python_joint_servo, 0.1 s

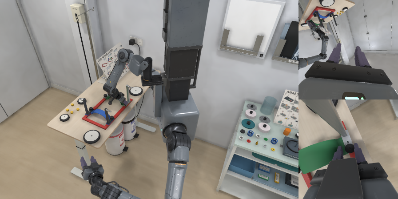R joints -57 132 5 105 -59 10 -90, 292 -548 935, -39 -31 -87, -63 77 0, 37. L joints 23 58 -9 113 -49 25 35, 515 200 1220, 37 -92 -16, 85 26 45, 44. Torso joints 480. Base. Camera 284 913 2228, -11 -74 -66, -99 15 -1
right.servo_j([-0.987, 2.305, 0.085, 1.832, -1.034, 0.180, -1.565])
right.gripper.move(0.037)
left.servo_j([0.406, 1.014, -0.149, 1.967, -0.859, 0.441, 0.616])
left.gripper.move(0.044)
torso.move(0.480)
base.move(0.000, 0.000, 0.000)

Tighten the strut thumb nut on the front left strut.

right.servo_j([-0.929, 2.304, 0.027, 1.996, -0.987, -0.110, -1.851])
left.servo_j([0.405, 1.013, -0.151, 1.967, -0.858, 0.439, 0.614])
